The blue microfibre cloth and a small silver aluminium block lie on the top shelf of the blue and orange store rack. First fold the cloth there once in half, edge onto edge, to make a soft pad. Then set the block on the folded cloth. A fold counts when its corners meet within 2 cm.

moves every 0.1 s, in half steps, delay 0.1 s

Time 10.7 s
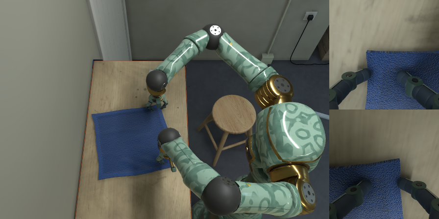C561 R499769407500600500598500519020t500484596i500516597e547723449 L509769357500600500402500481020t500516596i500484596e539698308

Rt500505500i500495500
Rt500505500i500495500 Lt500496501i500504501
Ri500495500
Rt500505500i500495500 Lt500496500i500504500
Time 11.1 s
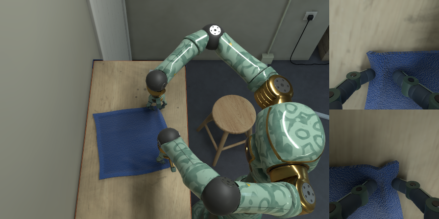C561 R499769407500600500598500519009t500490596i500510597e547723449 L509769357500600501402500481012t500512596i500488597e539698308

Rt500504500i500495500 Lt500495500i500505500
Rt500504500i500495500 Lt500495500i500505500
Rt500504500i500494500 Lt500496500i500505500
Rt500499500i500494499 Lt500495500i500505500
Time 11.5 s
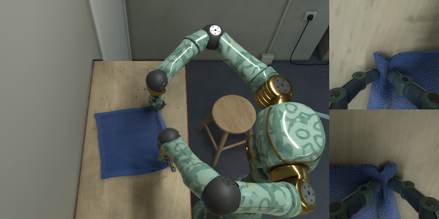C561 R499769407500600500598500519004t500492597i500507598e547723449 L509769357500600501402500481004t500507596i500492597e539698308

Ri500493499 Lt500501500i500505500
Rt500508497i500488494 Lt500501500i500506500
Rt500516493i500479487 Li500507499
Rt500521488i500473479 Lt500496498i500507497
Lt500488495i500516491
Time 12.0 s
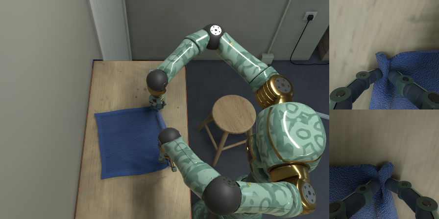C561 R499769407500600500598500519002t500493596i500505597e546723449 L509769357500600501402500481003t500509597i500495598e539698308

Lt500481490i500525483
Lt500480489i500527480
hold
hold
R496480498 L496482496
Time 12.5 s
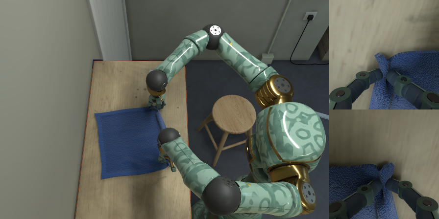C561 R499769407500600500598500519001t500493596i500505597e546723449 L509769357500600501402500481001t500507596i500494597e538698308

R484456496 L484458494
R464440490502502502500i500473480 L464440492500502500500
R446434484 L448436488
R430444482 L430448484
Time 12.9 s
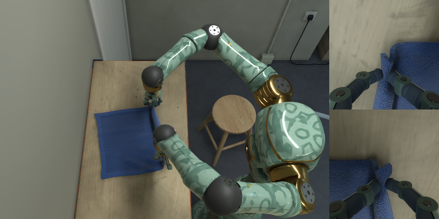C561 R493760406500600500598500518001t500493596i500505597e543719443 L503760356500600500402501482001t500507596i500495597e539697308

R418464482 L418466482
R412490482498500506500 L412488482498500502500
R412510482498500512500 L410506482
R416524484496500520500 L414522484500500506500
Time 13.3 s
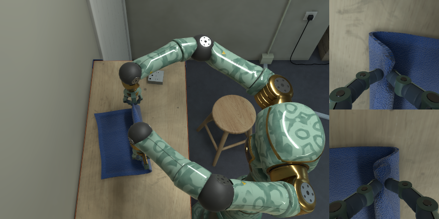C561 R475755402497600500598503518001t500493596i500505597e533719427 L484755353500600500402500482001t500507596i500495597e533706315

R422532484496500528500 L420532484500500512500
R438534488496500530500 L436536486496500518500
R456532490496500528500 L452534488496500522500
R472526494496500522500 L468526492496500522500
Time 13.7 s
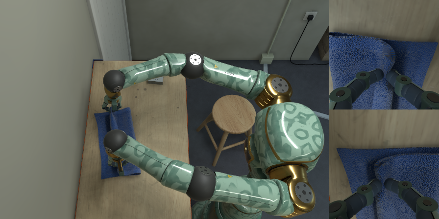C561 R458762399479598497596521518001t500493596i500505597e529725419 L468762350491600498402491483001t500507596i500495597e529717322

R484518494496500516500 L480518494498500518500
R494508496498500510500 L492510494
hold
hold
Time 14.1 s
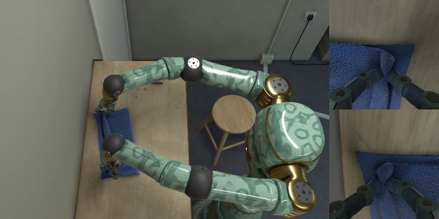C561 R454765398469595494593531518001t500493596i500505597e529726419 L462765349482598497403481483001t500507596i500495597e528718323

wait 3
R510500500 L510498498
hold
R508498500
hold
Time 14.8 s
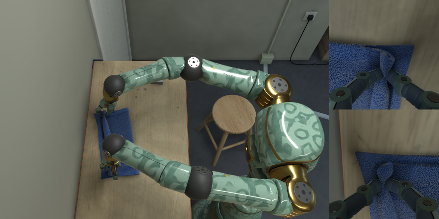C561 R454765398469595495593531518001t500493596i500505597e529726419 L463765349482598497403481483001t500507596i500495597e529718322

hold
R502498498
R498498498t500514492i500480486 L504500496t500486492i500520486
R498498498t500502498i500495496 L502498496t500498498i500505496
R500498496t500492500i500509500 L502498496t500508500i500491500
